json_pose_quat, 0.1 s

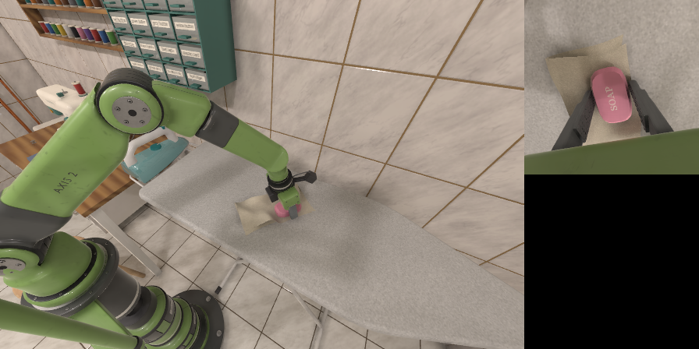R 431 -334 889, 21 -17 -96, -62 -78 0, 56. Camera 71 -440 1390, 63 35 -70, 49 -87 0
{"arm": {"position": [0.431, -0.334, 0.889], "rotation": [0.046, 0.935, -0.327, 0.129], "gripper": 0.056}}

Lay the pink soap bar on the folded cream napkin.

{"arm": {"gripper": 0.066}}
